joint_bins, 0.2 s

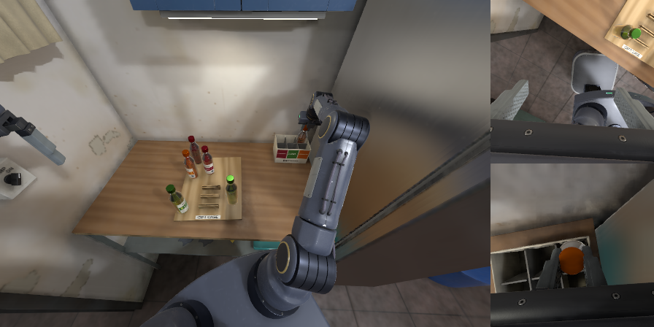R joints 32 40 -9 51 -8 53 -6, 567 -634 177, 35 -22 -91, -54 -84 0, 25. L joints -22 11 -9 57 -20 115 5, 404 267 474, 0 0 -100, 0 -100 0, 110. Torso joints 595. Base. Head -25 48. Camera 45 -35 707, 60 -28 -75, -42 -91 0

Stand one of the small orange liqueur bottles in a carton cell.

129 130 128 130 128 124 128 0 128 128 128 128 128 128 128 255 128 128 128 128 128 128
